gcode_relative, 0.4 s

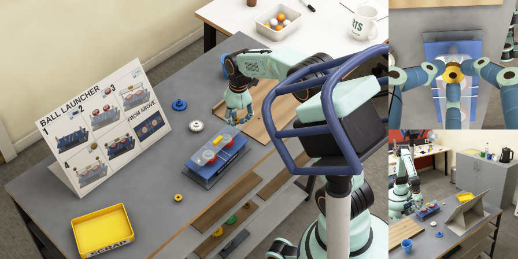R 386 -200 130, -1 1 -100, -71 70 1, 20, tips 0 -18 146, 16 9 146, -16 9 145. Base. Camera -67 864 1367, 34 -58 -75, -87 -49 -2

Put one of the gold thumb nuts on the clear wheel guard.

G91 G1 X-0.2 Y0.0 Z-7.7 A0.0 B0.0 C0.0 S5.8
